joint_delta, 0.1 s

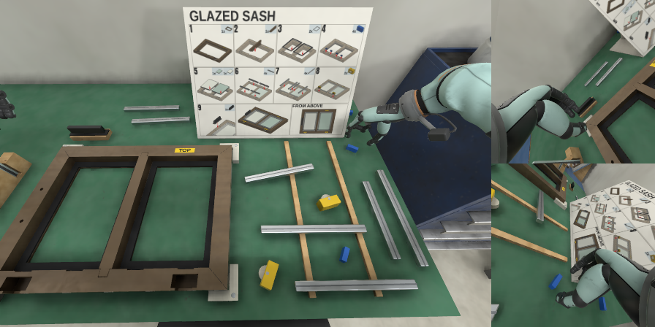R joints 46 78 -29 99 124 -75 -14, 521 -313 41, 0 0 -100, 52 86 -1, 27, tips 13 12 104, 13 66 106, 5 37 63. L joints 84 122 -61 124 117 -67 49, 437 399 200, 0 -1 -100, -100 1 0, 20, tips 13 -23 105, 18 -56 105, 4 -55 106. Torso joints 176. Base. Camera 183 -2 430, 56 -2 -83, -3 -100 1

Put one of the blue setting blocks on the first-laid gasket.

R497499499501496503500501t500500500i500501500m500500500 L500499500500500500500501t500500500i500499500m500500500 B500500500
